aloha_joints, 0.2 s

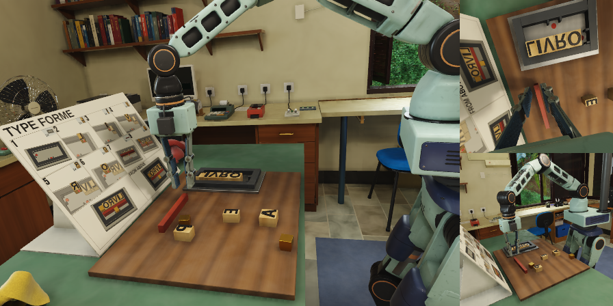R joints -6 54 29 75 -27 58 -62, 589 229 951, -1 -1 -100, -98 -19 1, 25. Torso joints 430. Base. Camera 188 792 1241, 40 -85 -33, -91 -40 -9
[-0.101, 0.945, 0.499, 1.303, -0.478, 1.018, -1.088, 0.18, 0.430, 0.000, 0.000, 0.000]

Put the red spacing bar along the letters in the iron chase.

[-0.101, 0.944, 0.496, 1.313, -0.479, 1.004, -1.080, 0.18, 0.430, 0.000, 0.000, 0.000]
